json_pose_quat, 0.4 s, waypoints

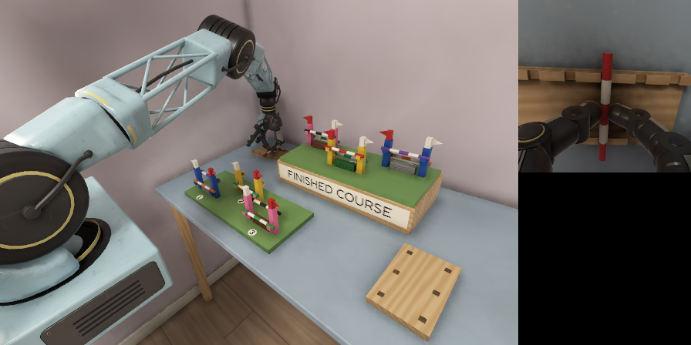R 882 369 31, 0 3 -100, -11 99 3, 5, tips 0 -15 176, 30 118 163, 0 13 177, -30 111 168. Base. Camera 114 -432 544, 56 66 -50, 72 -69 -12
{"arm": {"position": [0.882, 0.369, 0.031], "rotation": [0.001, 0.055, -0.998, -0.017], "gripper": 0.005, "thumb": [0.000, -0.015, 0.176], "index": [0.030, 0.118, 0.163], "middle": [0.000, 0.013, 0.177], "ring": [-0.030, 0.111, 0.168]}, "base": [0.000, 0.000, 0.000]}

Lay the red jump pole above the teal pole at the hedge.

{"arm": {"position": [0.863, 0.354, 0.067], "rotation": [0.002, 0.083, -0.996, -0.016], "gripper": 0.000, "thumb": [0.000, -0.004, 0.172], "index": [0.030, 0.105, 0.172], "middle": [0.000, -0.002, 0.172], "ring": [-0.030, 0.107, 0.171]}}
